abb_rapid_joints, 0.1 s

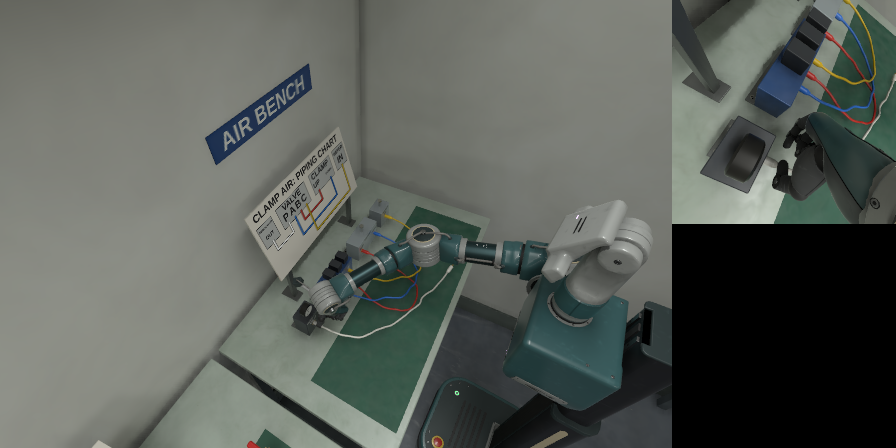R joints 79 -5 -90 57 -112 95 -24, 598 139 45, 12 38 -92, 1 -92 -39, 10, tips 15 28 106, 18 62 108, 7 44 64, -10 42 57, -22 42 51. Torso joints 680. Base. Camera 225 516 1081, 41 -54 -74, -84 -54 -7
MoveAbsJ [79.1,-5.4,-90.1,56.5,-111.6,94.8,-24.5], vmax, fine, tool0;
g_MoveTo 10.1;
Set_thumb [15.4,28.3,105.6];
Set_index [18.3,62.3,107.7];
Set_middle [6.8,44.4,63.6];
Set_ring [-10.5,42.3,56.6];
Set_little [-21.9,41.5,51.5];
Set_torso [680.1];
Set_base [0.0,0.0,0.0];

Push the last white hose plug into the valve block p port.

MoveAbsJ [79.8,4.7,-89.1,73.1,-109.6,99.6,-15.5], vmax, fine, tool0;
g_MoveTo 14.0;
Set_thumb [16.5,27.0,105.6];
Set_index [17.5,66.8,107.3];
Set_middle [5.8,44.4,70.6];
Set_ring [-10.5,40.3,62.6];
Set_little [-20.9,39.5,57.5];
Set_base [0.1,0.0,0.0];
